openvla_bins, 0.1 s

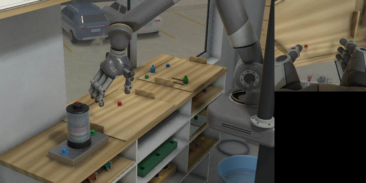R -97 8 1782, -13 84 53, -80 23 -56, 120, tips 0 -73 176, 30 70 178, 0 70 178, -30 70 178. Base. Camera 812, 1 -92 -39

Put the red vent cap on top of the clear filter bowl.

132 127 137 130 116 124 201 128 128 128 128 128 128 128 128 128 128 128 128 128 128 128
